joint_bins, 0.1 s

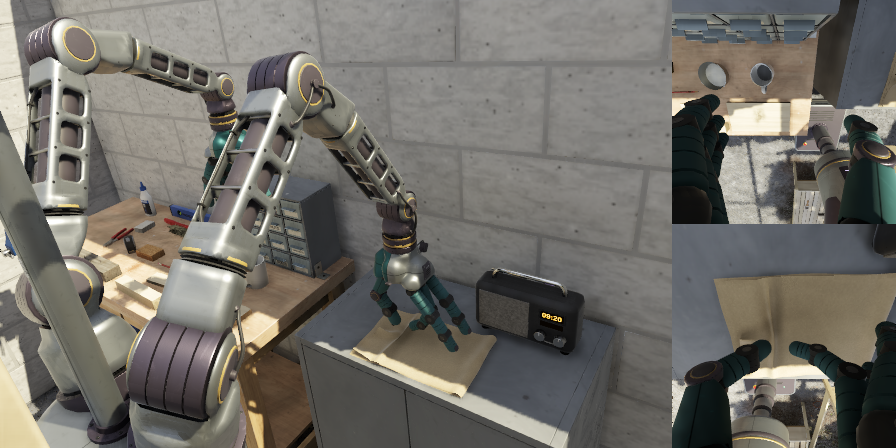R joints -28 53 -34 101 12 34 85, 683 -142 70, 0 0 -100, 1 -100 0, 28, tips 0 -36 227, 37 150 218, 0 21 226, -37 150 218. L joints -3 23 -19 92 -14 62 82, 665 411 338, 0 0 -100, 0 -100 0, 202, tips 0 120 232, 37 -117 234, 0 -117 234, -37 -117 234. Torso joints 220. Camera -234 -768 935, 67 60 -44, 61 -78 -13

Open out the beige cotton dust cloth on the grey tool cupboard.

128 128 128 128 128 128 128 74 128 131 128 128 128 128 128 127 128 128 128 128 128 128 128 128 128 128 128 255 128 128 128 128 128 128 128 128 128 128 128 128 128
